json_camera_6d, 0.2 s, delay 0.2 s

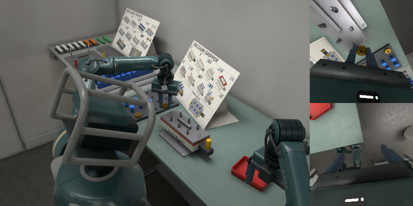R 300 242 767, 0 84 54, 57 44 -69, 110. L 45 12 1261, 1 84 54, -95 -16 26, 27. Base. Camera 821, -1 -84 -54
{"right": {"position": [0.300, 0.242, 0.767], "rotation": [0.822, -0.313, 0.476, 0.570, 0.444, -0.691], "gripper": 0.110}, "left": {"position": [0.045, 0.012, 1.261], "rotation": [-0.309, 0.521, -0.796, -0.951, -0.161, 0.263], "gripper": 0.027}, "base": [0.000, 0.000, 0.000]}

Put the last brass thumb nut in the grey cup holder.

{"right": {"position": [0.300, 0.242, 0.766], "rotation": [0.822, -0.313, 0.476, 0.570, 0.444, -0.692], "gripper": 0.110}, "left": {"position": [-0.014, -0.011, 1.334], "rotation": [-0.770, 0.357, -0.529, -0.638, -0.415, 0.648], "gripper": 0.017}, "base": [0.000, 0.000, 0.000]}
